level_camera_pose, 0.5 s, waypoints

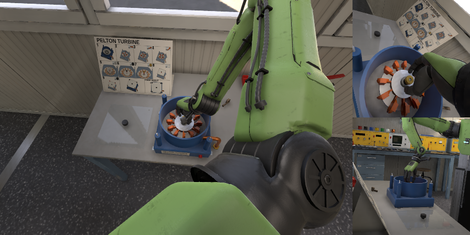R 38 570 365, 5 100 -4, -50 6 86, 40, tips 14 19 124, 24 74 126, 6 74 125, -10 40 66. Base. Head -37 57. Camera 707, 0 84 54, 100 0 0
R509643341505600496450506586040t500500500i500500500m500500500r500500500 B500500500 E500500

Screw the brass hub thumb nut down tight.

R510643341501600500409500542040t500499500i500501500m500501500
